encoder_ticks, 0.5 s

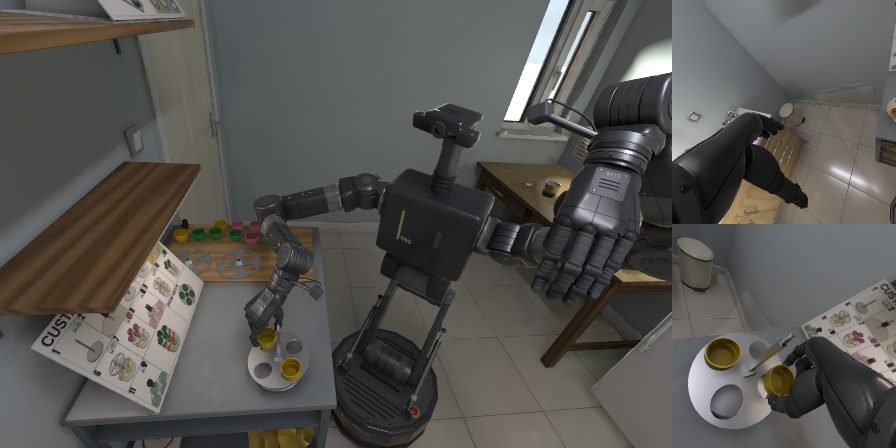R joints 71 48 -68 111 44 -86 68, 521 -212 87, 0 0 -100, 98 -18 0, 28, tips 16 17 125, 15 75 125, 6 45 63, -10 43 56, -22 42 51. L joints 144 43 -83 81 98 -107 40, 421 245 529, 0 0 -100, -100 0 0, 96, tips 15 12 123, 21 -106 124, 4 -106 125, -13 -107 122, -28 -104 102. Torso joints 274. Base. Camera 863 160 783, -72 -42 -56, -55 83 9
2860,2598,1274,3315,2548,1072,2817,28,16,17,125,15,75,125,6,45,63,-10,43,56,-22,42,51,3683,2534,1104,2972,3159,826,2506,96,15,12,123,21,-106,124,4,-106,125,-13,-107,122,-28,-104,102,274,0,0,2048

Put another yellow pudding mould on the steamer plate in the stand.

2830,2596,1262,3308,2517,1098,2826,12,16,25,124,16,68,124,6,45,63,-11,43,55,-21,41,51,3683,2534,1104,2972,3159,826,2506,96,15,12,123,21,-106,124,4,-106,125,-13,-107,122,-28,-104,102,274,0,0,2048
